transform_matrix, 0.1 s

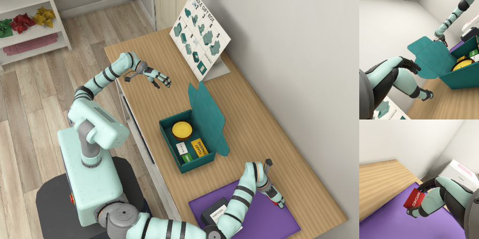R 676 -335 949, 30 6 -95, 23 -97 1, 48, tips 12 10 104, 18 70 105, 4 71 105. L 465 329 1013, 41 -50 -76, -49 59 -64, 60, tips 12 -3 104, 18 -76 105, 3 -76 105. Base. Camera 142 -561 2202, 23 49 -84, 91 -41 1
right matrix: 0.926 0.234 0.296 0.676 0.225 -0.972 0.064 -0.335 0.303 0.007 -0.953 0.949; gripper: 0.048; thumb: 0.012 0.010 0.104; index: 0.018 0.070 0.105; middle: 0.004 0.071 0.105
left matrix: -0.772 -0.486 0.411 0.465 -0.636 0.591 -0.496 0.329 -0.002 -0.644 -0.765 1.013; gripper: 0.060; thumb: 0.012 -0.003 0.104; index: 0.018 -0.076 0.105; middle: 0.003 -0.076 0.105
base: 0.000 0.000 0.000

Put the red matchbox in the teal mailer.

right matrix: 0.867 0.416 0.275 0.627 0.400 -0.909 0.117 -0.309 0.298 0.008 -0.954 0.957; gripper: 0.033; thumb: 0.013 0.023 0.103; index: 0.018 0.061 0.105; middle: 0.004 0.066 0.104
left matrix: -0.771 -0.485 0.411 0.465 -0.636 0.592 -0.495 0.328 -0.003 -0.643 -0.766 1.013; thumb: 0.013 -0.003 0.104
